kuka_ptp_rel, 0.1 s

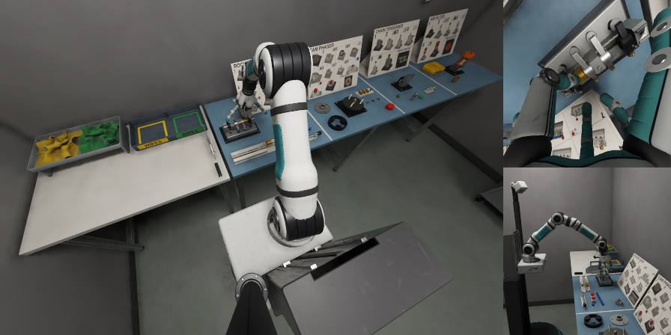R joints 11 39 86 10 47 -15, 696 -94 118, 16 9 -98, 99 -5 16, 46, tips 0 -31 146, 113 -36 129, 18 25 147, -18 25 146, -113 -37 129. Torso joints 674. Base. Camera 4 160 783, 46 -20 -87, -39 -92 0

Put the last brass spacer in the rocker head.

PTP_REL {A1 0.16, A2 -0.38, A3 0.65, A4 0.07, A5 -0.24, A6 -0.24}
GRIP(47.7)
SET_thumb({thumb_x 0.0, thumb_y -1.9, thumb_z -0.7})
SET_middle({middle_x 1.0, middle_y 0.8, middle_z 0.2})
SET_ring({ring_x -0.9, ring_y 1.8, ring_z -0.1})
